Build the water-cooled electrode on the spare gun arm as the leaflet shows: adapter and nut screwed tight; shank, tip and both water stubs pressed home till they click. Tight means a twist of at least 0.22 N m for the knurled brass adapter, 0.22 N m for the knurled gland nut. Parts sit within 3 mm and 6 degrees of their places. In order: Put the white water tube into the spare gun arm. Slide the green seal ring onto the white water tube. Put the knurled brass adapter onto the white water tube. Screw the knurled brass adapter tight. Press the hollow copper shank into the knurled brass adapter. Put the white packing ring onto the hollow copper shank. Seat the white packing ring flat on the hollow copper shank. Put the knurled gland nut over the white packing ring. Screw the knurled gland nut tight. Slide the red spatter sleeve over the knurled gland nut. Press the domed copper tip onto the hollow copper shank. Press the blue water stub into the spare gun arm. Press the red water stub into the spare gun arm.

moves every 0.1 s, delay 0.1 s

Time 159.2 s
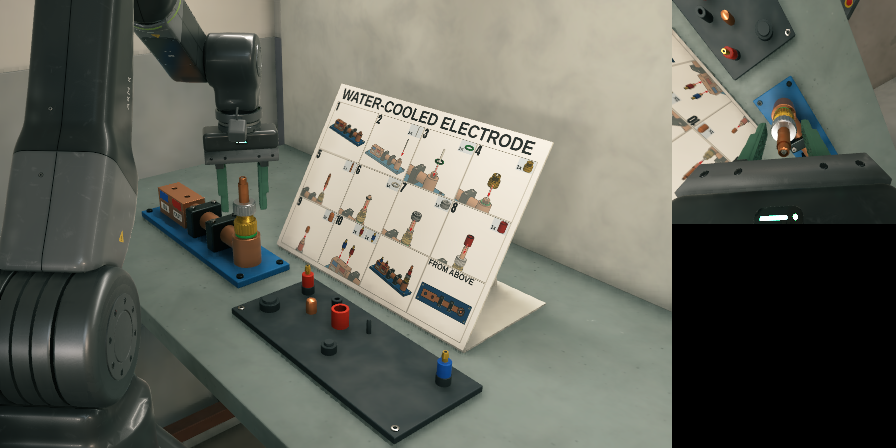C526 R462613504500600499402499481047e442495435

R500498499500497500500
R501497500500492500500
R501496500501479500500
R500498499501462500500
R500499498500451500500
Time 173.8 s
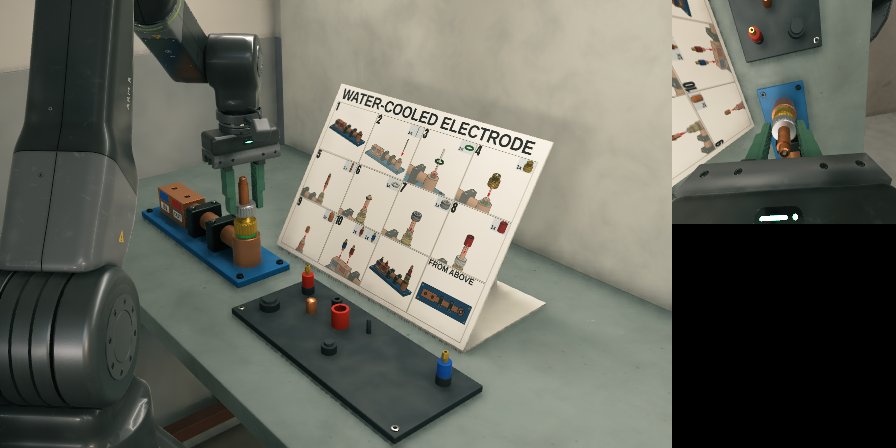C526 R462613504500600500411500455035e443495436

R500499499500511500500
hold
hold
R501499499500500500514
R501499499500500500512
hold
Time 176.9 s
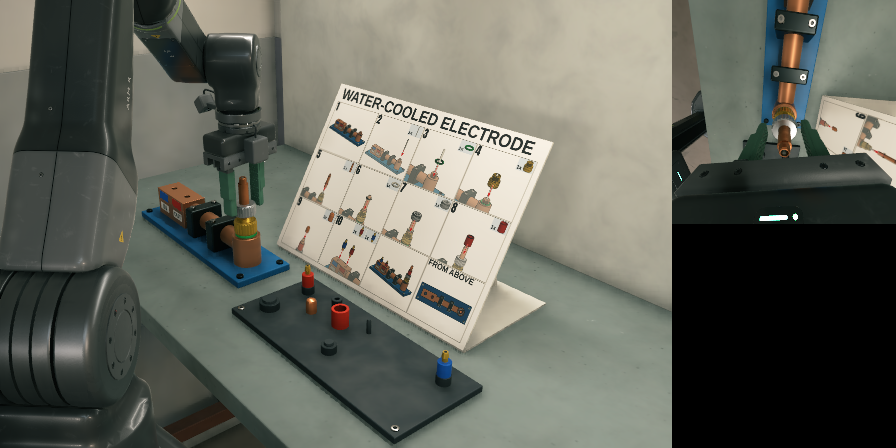C526 R462613505500600500555500583047e442496436

R500499498501446500500
R501499498501447500500
R501499498500447500500
R501499499500446500500
R500499499500446500500
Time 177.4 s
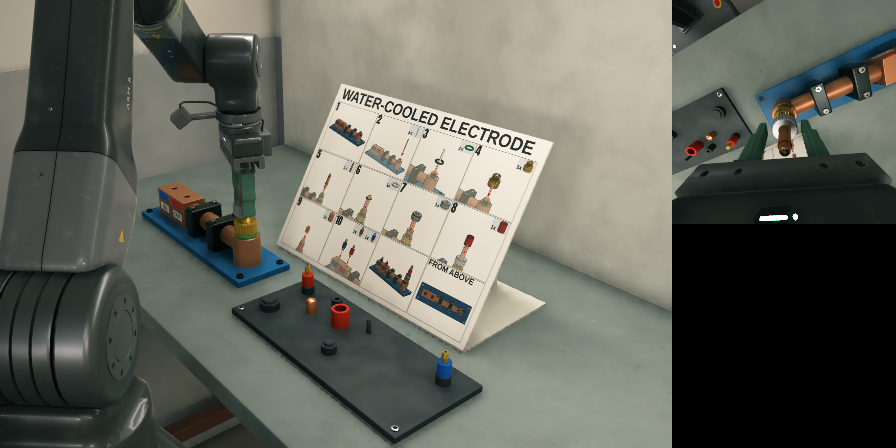C526 R462613505500600500457500590047e442495436

R500499499500446500500
R500499499500450500500
R500499499500469500500
hold
hold
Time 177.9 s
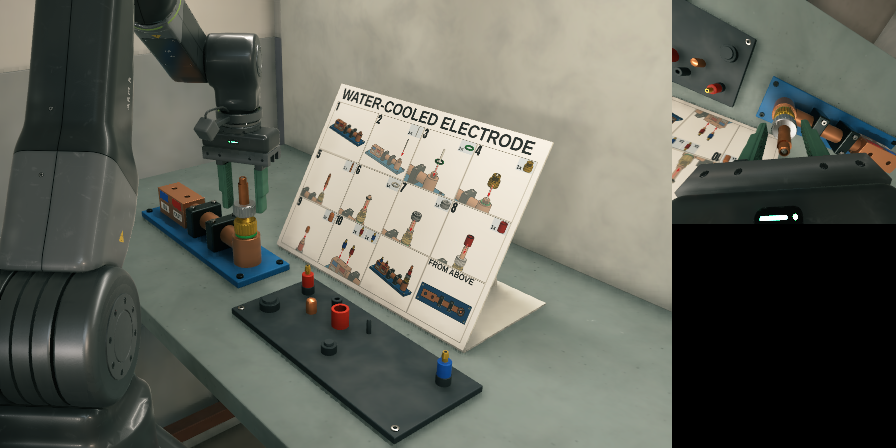C526 R462613505500600500406500533047e442496436

R500499498500500500460
R501499498500500500460
R501499499501500500460
R500499499
hold
R501499498499500500465
R501499498499504500500
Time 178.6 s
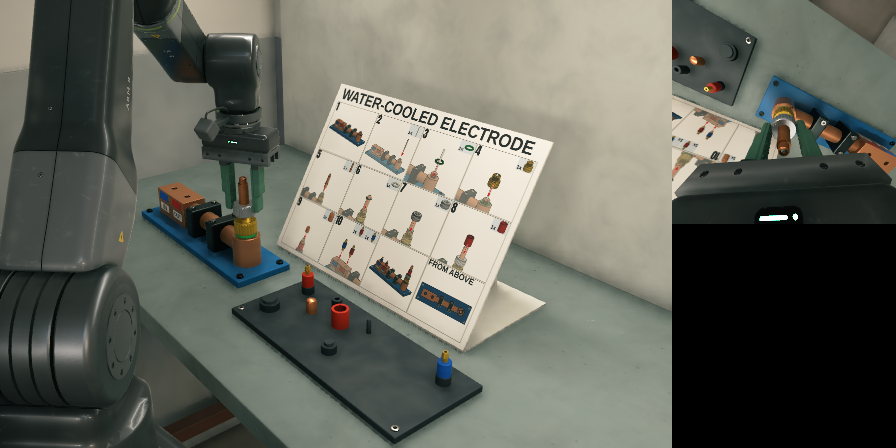C526 R462613505500600500406500533035e442495436

R500499498500523500500
R500499498500543500500
R500499497500552500500
R500499498500554500500
R500499498500554500500
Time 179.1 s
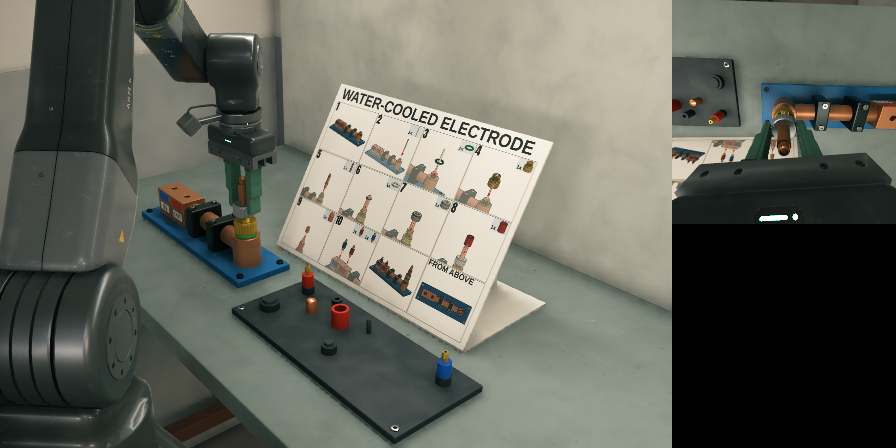C526 R462613505499600500436499577035e443495436

R500499498500554500500
R500499498500554500500
R500500498500554500500
R500500498500553500500
R500500498500553500500
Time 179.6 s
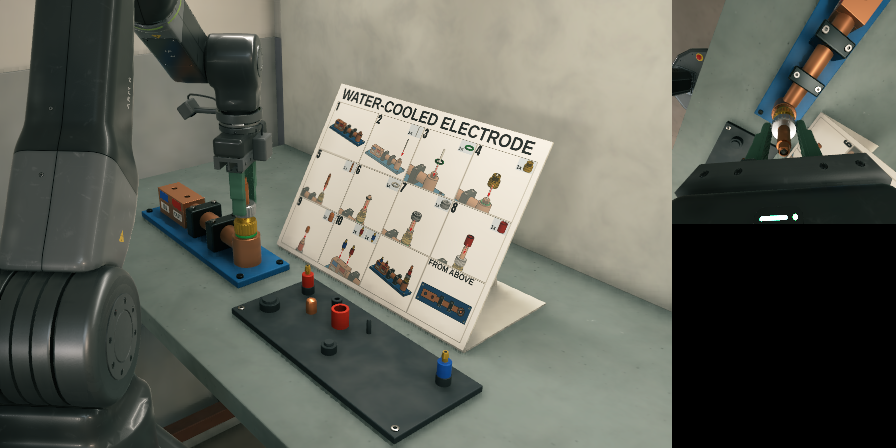C526 R462613505500600501533500594035e443495436

R500500499500554500500
R500500499500554500500
R501500499500554500500
R501500499500554500500
R501500499500554500500
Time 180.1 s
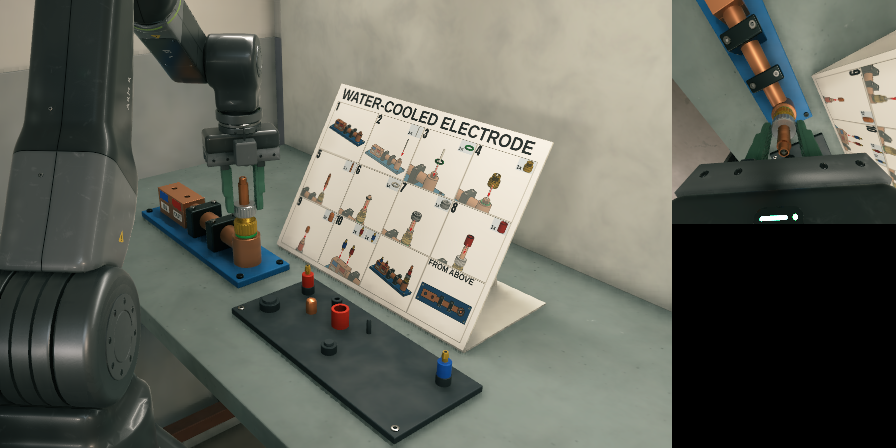C526 R462613505500600500598500521035e443495436

R501500499500554500500
R501500499500554500500
R501500499500554500500
R501500499500554500500
R502500499500554500500
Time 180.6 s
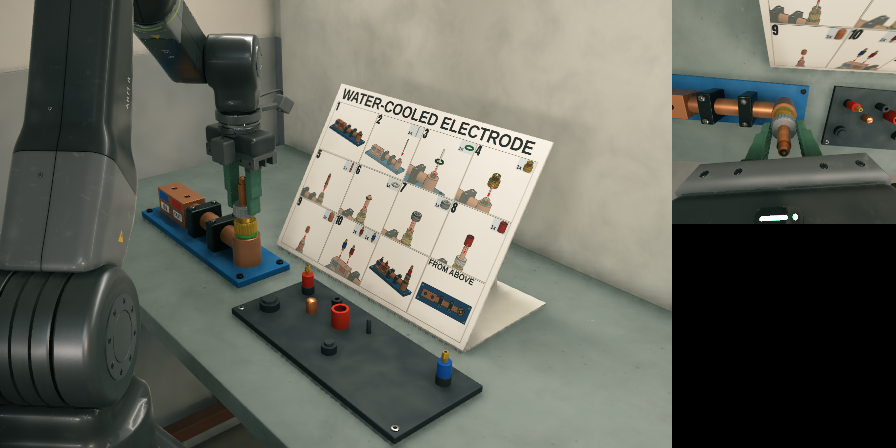C526 R462613505500600500568500427035e442496436

R502500499500553500500
R502500499500553500500
R502500498500554500500
R502500498500554500500
R502500498500554500500
